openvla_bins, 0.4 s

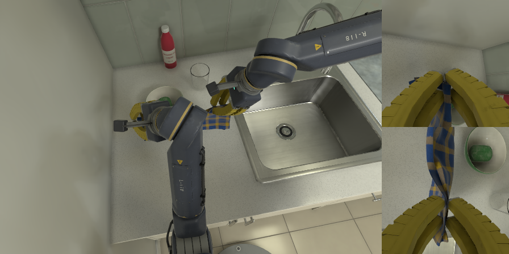R 82 -59 635, -38 31 87, -16 -95 27, 3. L -152 -23 609, -58 -6 81, -15 -97 -18, 2. Camera 719, -4 -51 -86

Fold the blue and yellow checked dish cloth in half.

128 128 128 128 128 128 13 128 128 128 128 128 128 10
